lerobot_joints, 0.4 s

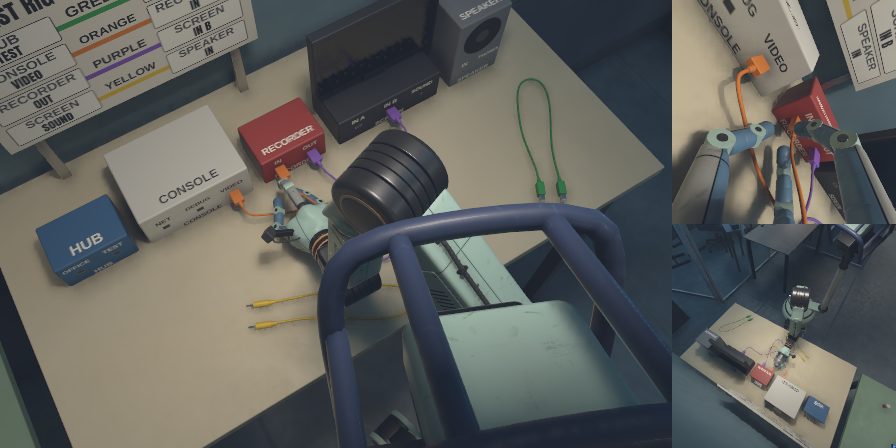R joints -11 33 136 21 -69 58, 518 22 42, 92 -16 -35, 2 -88 47, 26, tips 0 -21 147, 18 11 147, -18 10 146. Torso joints 230. Base. Camera 11 304 1113, 34 -26 -90, -65 -76 -2
{"j1.pos": -10.6, "j2.pos": 32.9, "j3.pos": 136.3, "j4.pos": 21.0, "j5.pos": -69.3, "j6.pos": 57.6, "grip.pos": 19, "thumb_x.pos": 0.0, "thumb_y.pos": -21.2, "thumb_z.pos": 146.6, "index_x.pos": 18.2, "index_y.pos": 10.8, "index_z.pos": 146.7, "middle_x.pos": -18.4, "middle_y.pos": 10.4, "middle_z.pos": 146.4, "t1.pos": 230.0, "forward.pos": 0.0, "left.pos": 0.0, "turn_left.pos": 0.0}

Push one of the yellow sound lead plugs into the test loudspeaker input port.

{"j1.pos": -14.2, "j2.pos": 23.3, "j3.pos": 139.6, "j4.pos": 26.1, "j5.pos": -60.9, "j6.pos": 54.2, "grip.pos": 19, "thumb_x.pos": 0.0, "thumb_y.pos": -21.4, "thumb_z.pos": 146.5, "index_x.pos": 18.1, "index_y.pos": 10.9, "index_z.pos": 146.6, "middle_x.pos": -19.2, "middle_y.pos": 10.6, "middle_z.pos": 146.8, "t1.pos": 230.0, "forward.pos": 0.1, "left.pos": 0.0, "turn_left.pos": 0.0}
